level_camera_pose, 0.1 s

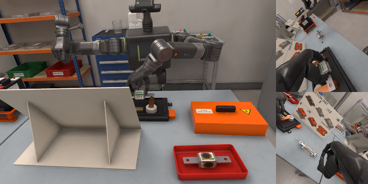R -394 275 906, 0 100 0, -1 0 -100, 1, tips 18 35 106, 19 58 107, 7 45 62, -10 43 56, -22 42 51. L -23 383 734, 1 100 2, 100 0 -10, 45, tips 15 -17 124, 24 -76 125, 7 -77 125, -10 -43 56, -22 -42 51. Base. Camera 467, -4 46 89, 100 8 0
R402569476500600500499500400001t500500500i500500500m500500500r500500500l500500500 L494596434501600502600500490045t500500500i500500500m500500500r500500500l500500500 B500500500

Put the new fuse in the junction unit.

R401569476500600500499500400000t501507497i501494497m500499501r500499500l501499500 L494596433501600502600500490030t502477495i499512498m500511497l501501501
